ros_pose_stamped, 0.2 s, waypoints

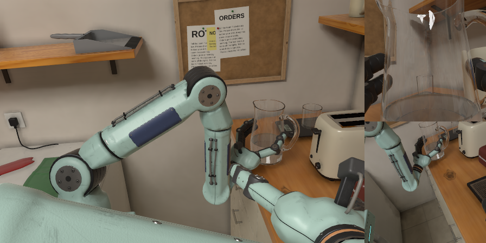R 516 -90 339, 13 92 -37, 91 -26 -33, 152, tips 0 -92 177, 15 90 178, -15 90 178. L 642 473 146, 71 58 40, 64 -77 -1, 100, tips 0 65 176, 15 -56 178, -15 -58 178. Camera 356 -439 642, -1 90 -43, 100 -3 -8
right_pose: {position: {x: 0.5155, y: -0.0901, z: 0.3395}, orientation: {x: -0.713, y: -0.421, z: -0.349, w: 0.438}}
right_gripper: {position: 0.1523}
right_thumb: {thumb_x: 0.0000, thumb_y: -0.0918, thumb_z: 0.1767}
right_index: {index_x: 0.0152, index_y: 0.0901, index_z: 0.1782}
right_middle: {middle_x: -0.0152, middle_y: 0.0901, middle_z: 0.1782}
left_pose: {position: {x: 0.6418, y: 0.4730, z: 0.1464}, orientation: {x: -0.516, y: -0.183, z: -0.787, w: 0.284}}
left_gripper: {position: 0.1000}
left_thumb: {thumb_x: 0.0000, thumb_y: 0.0655, thumb_z: 0.1763}
left_index: {index_x: 0.0152, index_y: -0.0561, index_z: 0.1778}
left_middle: {middle_x: -0.0152, middle_y: -0.0579, middle_z: 0.1779}

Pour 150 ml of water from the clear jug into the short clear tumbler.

right_pose: {position: {x: 0.5144, y: -0.0909, z: 0.3398}, orientation: {x: -0.713, y: -0.421, z: -0.350, w: 0.438}}
left_pose: {position: {x: 0.6416, y: 0.4734, z: 0.1499}, orientation: {x: -0.515, y: -0.186, z: -0.788, w: 0.283}}
left_gripper: {position: 0.0855}
left_thumb: {thumb_x: 0.0000, thumb_y: 0.0293, thumb_z: 0.1729}
left_index: {index_x: 0.0152, index_y: -0.0271, index_z: 0.1741}
left_middle: {middle_x: -0.0152, middle_y: -0.0277, middle_z: 0.1740}
